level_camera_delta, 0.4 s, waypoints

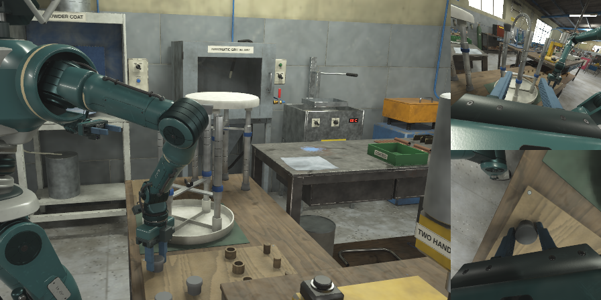R -178 585 1007, 0 100 0, 49 0 87, 43. L -420 315 1483, 87 0 -50, -50 0 -87, 56. Base. Camera 607, 1 25 97, 100 -2 0

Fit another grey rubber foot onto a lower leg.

R500496500501502500488 L500500500499499500500 B500500500
